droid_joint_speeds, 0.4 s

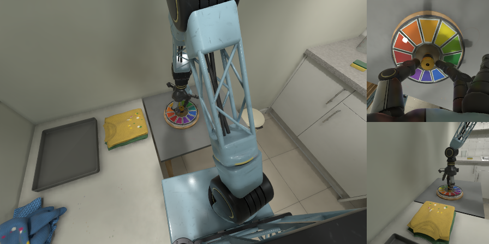R joints -17 31 -14 120 14 30 48, 614 52 77, 0 0 -100, 58 -81 1, 37, tips 0 -31 176, 30 125 157, 0 29 178, -30 125 157. Torso joints 505. Camera 9 186 825, 55 -13 -83, -23 -97 0

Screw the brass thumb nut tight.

[0.22, -0.02, 0.27, 0.01, -0.29, -0.03, -0.83, 0.76, 0.000, 0.000, 0.000, 0.000, 0.000, 0.000, 0.000, 0.000, 0.000, 0.000, 0.000, 0.000, 0.000]
